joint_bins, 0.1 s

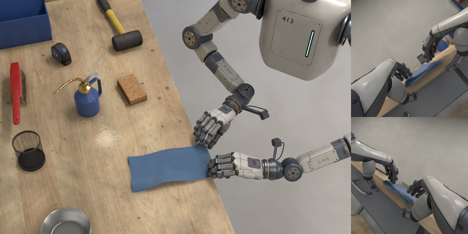R joints -2 38 -65 111 -80 -78 105, 382 -131 1, 80 -13 -59, 58 -12 81, 44, tips 15 18 124, 21 76 125, 4 76 125, -12 77 122, -28 79 109. L joints 32 30 -69 78 7 25 34, 456 -64 -3, 37 -71 -60, -28 53 -80, 44, tips 15 -17 125, 21 -76 125, 4 -76 125, -13 -77 122, -27 -79 109. Torso joints 637. Camera 1385 273 1436, -56 -29 -77, -47 88 1

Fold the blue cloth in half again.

128 128 128 127 128 129 129 117 128 128 128 128 128 128 128 128 128 128 128 128 128 128 128 128 127 128 126 128 129 128 117 128 128 128 128 128 128 128 128 128 128 128 128 128 128 128 128
